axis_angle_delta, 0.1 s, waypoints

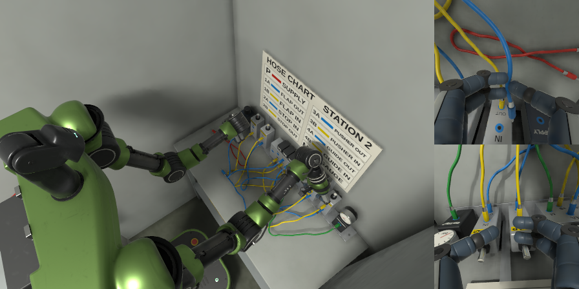R 685 -187 175, 9 0 -100, 0 100 0, 18, tips 0 -18 130, 12 16 131, -12 17 131. L 613 273 88, 11 -2 -99, -3 100 -3, 0, tips 0 11 130, 12 -6 131, -12 -6 131. Base. Camera 212 -380 1277, 22 48 -85, 83 -54 -10

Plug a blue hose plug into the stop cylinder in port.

right position: 0.0 0.0 0.0; rotation: -0.03 1.00 -0.04 0.3; gripper: 1.8; thumb: 0.0 0.0 0.0; index: 0.0 0.0 0.0; middle: 0.0 0.0 0.0
left position: 1.0 -0.7 0.0; rotation: 0.13 -0.04 -0.99 11.1; gripper: 0.0; thumb: 0.0 -0.9 -0.5; index: 0.0 0.7 -0.4; middle: 0.0 0.6 -0.3
base: 0.0 0.0 0.0
